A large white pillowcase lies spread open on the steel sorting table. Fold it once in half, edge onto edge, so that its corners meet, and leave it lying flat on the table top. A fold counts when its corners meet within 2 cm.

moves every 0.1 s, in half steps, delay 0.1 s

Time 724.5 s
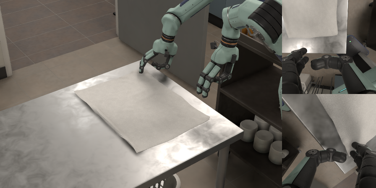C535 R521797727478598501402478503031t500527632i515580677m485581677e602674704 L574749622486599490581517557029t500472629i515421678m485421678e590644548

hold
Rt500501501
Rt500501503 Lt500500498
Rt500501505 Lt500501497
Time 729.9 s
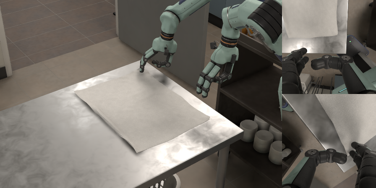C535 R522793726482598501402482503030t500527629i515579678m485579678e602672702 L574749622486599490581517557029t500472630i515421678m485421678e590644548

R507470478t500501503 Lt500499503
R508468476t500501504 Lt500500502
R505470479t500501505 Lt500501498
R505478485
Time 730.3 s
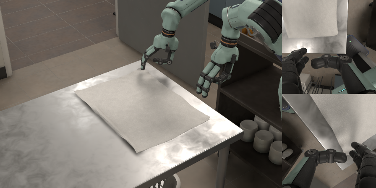C535 R523786721482598501402482503029t500528633i515579678m485579678e605666699 L574749622486599490581517557028t500472632i515421678m485421678e590644548

R502486490t500500498 Lt500501497
Rt500499497
Rt500499497
Lt500500501
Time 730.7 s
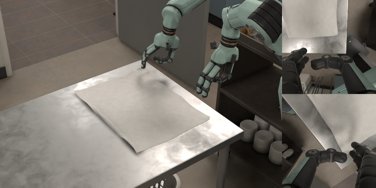C535 R523784720482598501402482503029t500528631i515579678m485579678e605664698 L574749622486599490581517557029t500473629i515421678m485421678e590644548

hold
R498508507 Lt500499502
R495516515t500499497 Lt500499502
R495524524500500503500 Lt500499503
R492526529t500499497 Lt500500501
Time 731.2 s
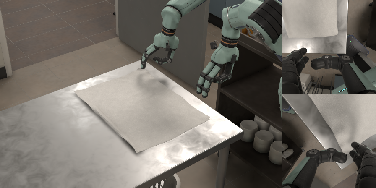C535 R523787722482598501402482503029t500527630i515579678m485579678e604667700 L574749622486599490581517557029t500472631i515421678m485421678e590644548

R493526525500500503500 Lt500501498
R495526515
R498520510t500500501 Lt500501497
R500518506t500501502
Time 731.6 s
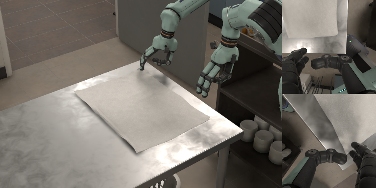C535 R522792727481598501402481503030t500527628i515579678m485579678e603672703 L574749622486599490581517557029t500473630i515421678m485421678e590644548

R500514503t500501503
R500512500t500501504 Lt500500501
R500512500t500501505
R500512500t500501505 Lt500499502
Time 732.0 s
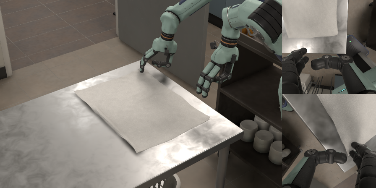C535 R522795727481598501402481503029t500528632i515579678m485579678e602674703 L574749622486599490581517557029t500473629i515421678m485421678e590644548

R500512500t500500501 Lt500499502
R500514500t500500499 Lt500499503
Rt500500497 Lt500500502
Rt500499497 Lt500500498
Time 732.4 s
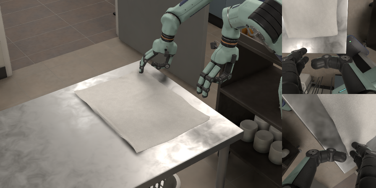C535 R521796727479598501402479503030t500528634i515580677m485580678e602674704 L574749622486599490581517557028t500472632i515421678m485421678e590644548

Lt500501497
Rt500499498 Lt500501497
Rt500499497
Rt500500498
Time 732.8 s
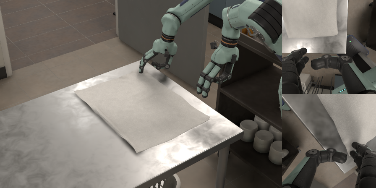C535 R521797727478598501402478502031t500527630i515581677m485580677e602674704 L574749622486599490581517557029t500473629i515421678m485421678e590644548

Rt500500499 Lt500500501
Rt500501502 Lt500499501
Rt500501503 Lt500499502
Rt500501505 Lt500499502
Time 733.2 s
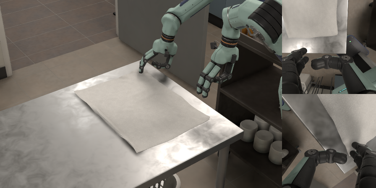C535 R521797727478598501402478503030t500528630i515581677m485580677e602674704 L574749622486599490581517557029t500472630i515421678m485421678e590644548

Rt500501505
Lt500501498
Rt500500503
Rt500500501
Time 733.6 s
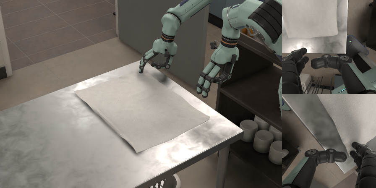C535 R521797727478598501402478503029t500529635i515581677m485580677e602674704 L574749622486599490581517557028t500472631i515421678m485421678e590644548

Rt500499497
Rt500499497
Rt500499497 Lt500500501
Rt500500498 Lt500499501
